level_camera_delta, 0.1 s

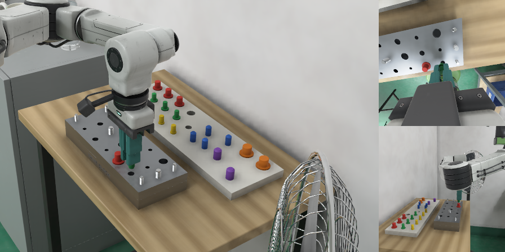R -84 671 938, 0 100 0, 59 0 -80, 11. Base. Camera 1560, 3 54 84, 100 -5 0

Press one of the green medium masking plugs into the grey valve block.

R498504497500500500489 B500500500
